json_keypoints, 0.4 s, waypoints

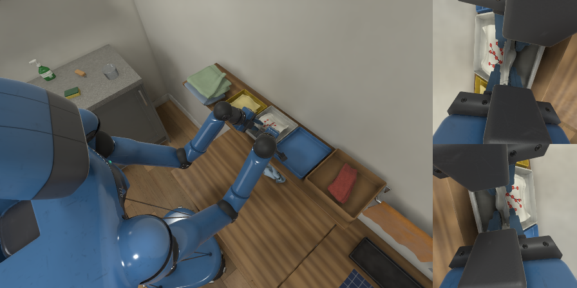R 663 -75 363, 61 41 -68, 74 1 67, 22. L 664 -9 362, 65 -25 -72, -75 0 -67, 22. Base. Camera 205 -392 1138, 28 47 -84, 78 -62 -9
{"right": {"points": [589.8, -123.8, 444.3, 647.5, -74.9, 348.8, 678.3, -74.6, 376.6]}, "left": {"points": [586.3, 21.3, 448.5, 648.1, -9.0, 348.0, 679.3, -8.9, 375.9]}, "base": [0.0, 0.0, 0.000]}

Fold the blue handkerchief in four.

{"right": {"points": [490.5, -160.9, 488.1, 563.6, -111.1, 404.5, 589.4, -111.5, 437.1]}, "left": {"points": [484.9, 55.6, 492.9, 563.2, 25.0, 404.7, 589.1, 25.4, 437.6]}, "base": [0.0, -0.1, 0.000]}
